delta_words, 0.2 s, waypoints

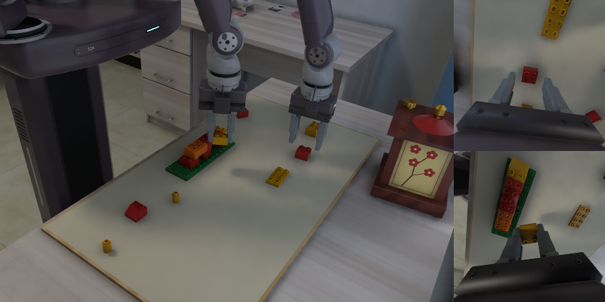R 11 483 762, 0 100 0, 100 0 -4, 31. L 217 525 823, 0 100 0, -90 0 45, 54. Base. Camera 583, 3 57 82, 100 -5 0

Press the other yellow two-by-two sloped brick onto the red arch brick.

R left 6 up 1 away 17 cw 8 close 31 L right 0
